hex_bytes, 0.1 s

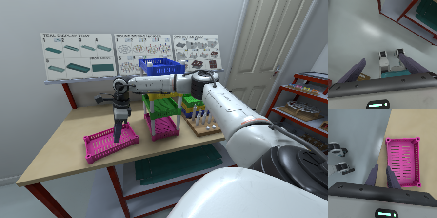R -225 400 427, -26 96 -10, -39 -1 92, 30. L -238 297 -47, 0 100 0, 63 0 77, 128. Base. Head -51 30. Camera 528, 0 50 87, 100 0 0

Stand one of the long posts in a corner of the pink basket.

7A677C7A67BC8208C9C36800800800800800800000800800800800800
